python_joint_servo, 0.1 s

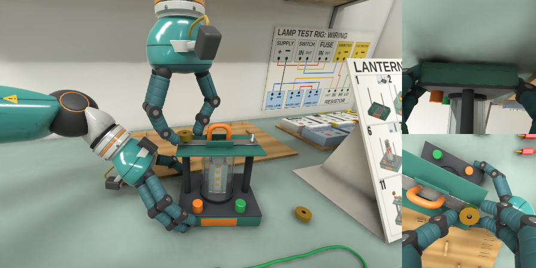R joints 107 46 -93 100 104 -74 -31, 434 -66 980, 0 0 -100, -24 97 0, 28, tips 0 -23 145, 12 22 146, -12 22 146. L joints 69 34 -72 80 -67 51 25, 436 -63 844, -19 -69 -69, 96 -27 0, 103, tips 0 60 146, 12 -60 147, -12 -60 147. Torso joints 487. Base. Head -16 24. Camera 197 -25 1078, 88 -25 -41, -27 -96 0
right.servo_j([1.870, 0.801, -1.626, 1.751, 1.822, -1.288, -0.539])
right.gripper.move(0.028)
right.move_thumb(0.000, -0.023, 0.145)
right.move_index(0.012, 0.022, 0.146)
right.move_middle(-0.012, 0.022, 0.146)
left.servo_j([1.200, 0.597, -1.261, 1.395, -1.176, 0.893, 0.434])
left.gripper.move(0.103)
left.move_thumb(0.000, 0.060, 0.146)
left.move_index(0.012, -0.060, 0.147)
left.move_middle(-0.012, -0.060, 0.147)
torso.move(0.487)
base.move(0.000, 0.000, 0.000)
head.move(-0.278, 0.418)

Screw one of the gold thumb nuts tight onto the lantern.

right.servo_j([1.847, 0.805, -1.586, 1.753, 1.801, -1.318, -1.056])
left.servo_j([1.205, 0.602, -1.261, 1.405, -1.181, 0.887, 0.443])
left.gripper.move(0.089)
left.move_thumb(0.000, 0.023, 0.145)
left.move_index(0.012, -0.028, 0.147)
left.move_middle(-0.012, -0.028, 0.147)
torso.move(0.486)
head.move(-0.277, 0.418)
